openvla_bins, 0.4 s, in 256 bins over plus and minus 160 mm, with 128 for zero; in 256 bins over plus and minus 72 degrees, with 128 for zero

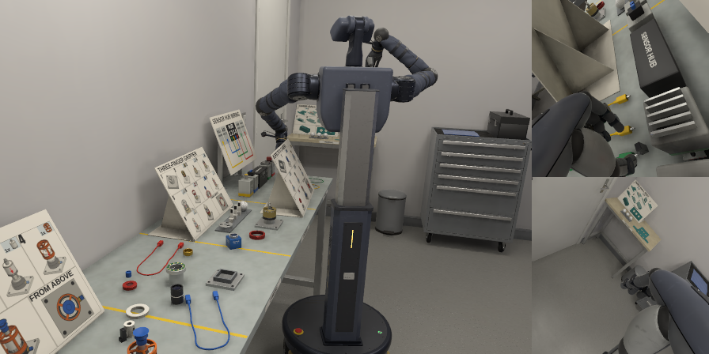R 548 -541 2206, -2 96 26, -2 -26 96, 96, tips 15 -12 123, 21 106 124, 4 106 125, -13 107 122, -28 104 102. L 70 -58 2342, -2 96 26, -1 -26 97, 20, tips 15 -22 124, 15 -71 125, 6 -43 74, -10 -40 66, -21 -39 60. Base. Camera 632, 2 -96 -26

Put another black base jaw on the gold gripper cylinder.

128 128 128 128 128 128 255 128 128 128 128 128 128 128 128 128 128 128 128 128 128 128 127 130 129 128 131 129 53 128 128 128 128 128 128 128 128 128 128 128 128 128 128 128 128 128 128
